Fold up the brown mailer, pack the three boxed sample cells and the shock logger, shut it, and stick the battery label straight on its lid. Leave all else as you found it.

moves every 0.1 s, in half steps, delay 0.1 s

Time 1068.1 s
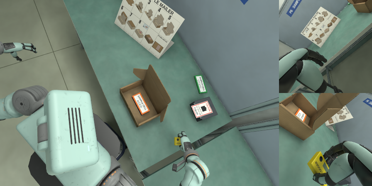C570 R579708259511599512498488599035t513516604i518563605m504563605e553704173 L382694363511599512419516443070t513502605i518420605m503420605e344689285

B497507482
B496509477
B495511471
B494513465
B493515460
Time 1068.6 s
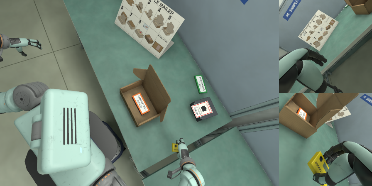C570 R574708250512599511506488599035t513516604i518563605m504563605e543704167 L387694370512599511415516450070t513502605i518420605m503420605e343689294

B492518454
B492520449
B491521445
B490523440
B490525436
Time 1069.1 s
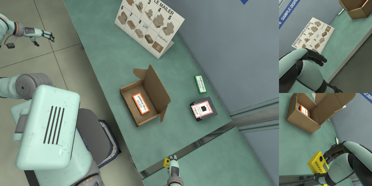C570 R562708231514599509525488596035t513516604i518563605m504563605e517704157 L401694385514599508407516467070t513502605i518420605m503420605e343689317

B490526432
B489527429
B488529426
B488530423
B488531421
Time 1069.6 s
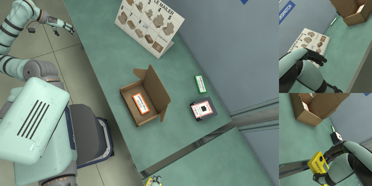C570 R535708207516599504552488584035t513516604i518563605m504563605e467704150 L428694402516599504401516496070t513502605i518420605m503420605e354689357

B487532419
B487532418
B488532416
B488532416
B487533416
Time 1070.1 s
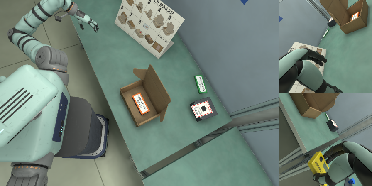C570 R501707192517599499576488563035t513516604i518563605m504563605e419704159 L461694411517599498405516528070t513502605i518420605m503420605e376689392

B487533416
B487532417
B487531419
B488531420
B488530422
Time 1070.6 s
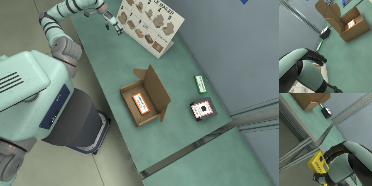C570 R464707189516599493592488536035t513516604i518563605m504563605e375704183 L494694409515599493419517556070t513502605i518420605m503420605e408689417

B488529424
L502498499 B489529427
B490527430
B490526434
B490524438
